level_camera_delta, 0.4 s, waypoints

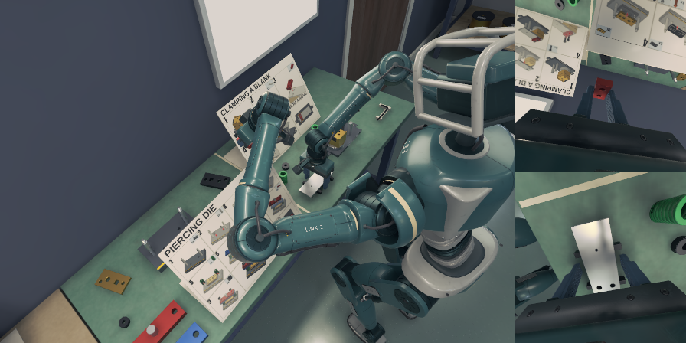R 99 969 726, 1 100 0, -76 1 65, 70. L -115 660 660, -44 82 37, -65 0 -76, 24. Base. Camera 1814, -9 77 63, 99 12 0

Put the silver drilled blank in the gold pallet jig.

R500504500500500500500 L500500500500500500478 B500500500
